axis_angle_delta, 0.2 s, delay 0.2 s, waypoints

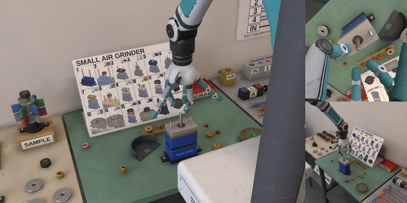R 528 21 208, 0 0 -100, 100 -3 0, 38, tips 0 -27 146, 111 -36 130, 16 22 146, -16 22 146, -111 -36 131. Base. Camera -272 417 775, 80 -29 -53, -37 -93 -5

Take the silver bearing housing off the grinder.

position: 0.1 0.7 -0.9; rotation: 0.44 0.17 0.88 0.8; gripper: 3.8; thumb: 0.0 0.0 0.0; index: 0.2 -0.1 -0.2; middle: 0.1 0.1 0.0; ring: 0.0 0.1 0.0; little: -0.3 -0.1 -0.3
base: 0.0 0.0 0.0
